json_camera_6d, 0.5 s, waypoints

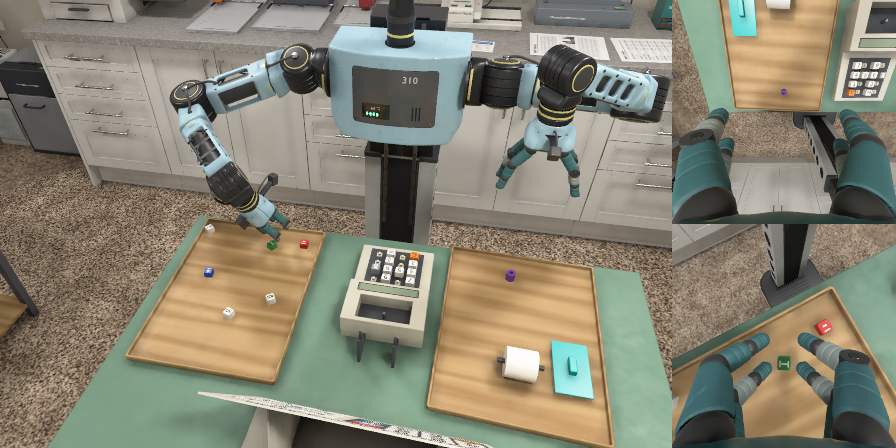R -152 9 1289, 33 44 84, 76 41 -51, 28, tips 19 -22 131, 19 22 131, -19 22 131, -19 -22 131. L 380 -82 998, 4 75 66, -97 -13 20, 112, tips 19 66 131, 19 -66 131, -19 -66 131, -19 66 131. Base. Camera 909, -4 -75 -66
{"right": {"position": [-0.152, 0.009, 1.289], "rotation": [0.562, -0.803, 0.198, 0.760, 0.406, -0.508], "gripper": 0.028, "thumb": [0.019, -0.022, 0.131], "index": [0.019, 0.022, 0.131], "middle": [-0.019, 0.022, 0.131], "ring": [-0.019, -0.022, 0.131]}, "left": {"position": [0.380, -0.082, 0.998], "rotation": [-0.240, 0.646, -0.724, -0.970, -0.131, 0.204], "gripper": 0.112, "thumb": [0.019, 0.066, 0.131], "index": [0.019, -0.066, 0.131], "middle": [-0.019, -0.066, 0.131], "ring": [-0.019, 0.066, 0.131]}, "base": [0.000, 0.000, 0.000]}

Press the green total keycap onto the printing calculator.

{"right": {"position": [-0.151, 0.014, 1.294], "rotation": [0.562, -0.803, 0.198, 0.760, 0.406, -0.508], "gripper": 0.028, "thumb": [0.019, -0.022, 0.132], "index": [0.019, 0.022, 0.131], "middle": [-0.019, 0.022, 0.131], "ring": [-0.019, -0.022, 0.131]}, "left": {"position": [0.380, -0.082, 0.998], "rotation": [-0.240, 0.647, -0.724, -0.970, -0.131, 0.204], "gripper": 0.112, "thumb": [0.019, 0.066, 0.131], "index": [0.019, -0.066, 0.131], "middle": [-0.019, -0.066, 0.131], "ring": [-0.019, 0.066, 0.131]}, "base": [0.000, 0.000, 0.000]}
